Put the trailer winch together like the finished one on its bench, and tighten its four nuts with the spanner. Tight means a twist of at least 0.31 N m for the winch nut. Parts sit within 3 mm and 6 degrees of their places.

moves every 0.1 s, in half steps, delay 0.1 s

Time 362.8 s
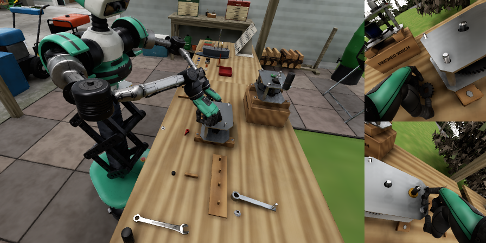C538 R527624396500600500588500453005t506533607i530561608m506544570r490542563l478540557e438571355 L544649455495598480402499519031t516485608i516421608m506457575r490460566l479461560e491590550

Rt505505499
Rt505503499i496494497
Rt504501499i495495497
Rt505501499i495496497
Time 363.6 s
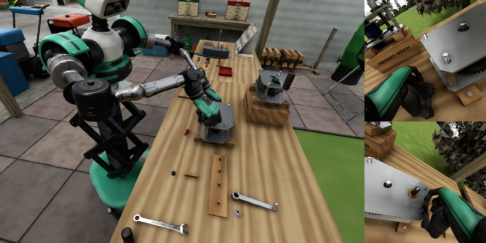C538 R528623396500600500588500452003t515535606i521561609m506544570r490542563l478540557e438571355 L545649455495598480402499519031t516485608i516421608m506457575r490460566l479461560e491590550

hold
Rt502497501i499501500
Rt501496501i499504500
Rt501495501i499505500
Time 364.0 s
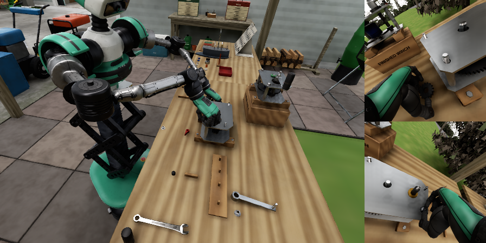C538 R528623396500600500588500452004t519534606i518561609m506544570r490542563l478540557e438571355 L545649455495598480402499519031t516485608i516421608m506457575r490460566l479461560e491590550

Rt498497500i502504500
Rt492499500i507501500
Rt488501500i511497500
Rt488502500i510496500
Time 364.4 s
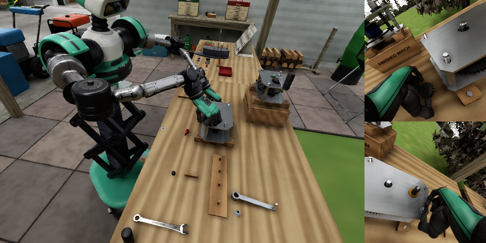C538 R527624396500600500588500453010t514530607i523566609m506544570r490542563l478540557e438571355 L544649455495598480402499519031t516485608i516421608m506457575r490460566l479461560e491590550

Rt494504500i505495499
Rt501506499i499493498
Rt505508499i496492498
Rt506506499i495493498
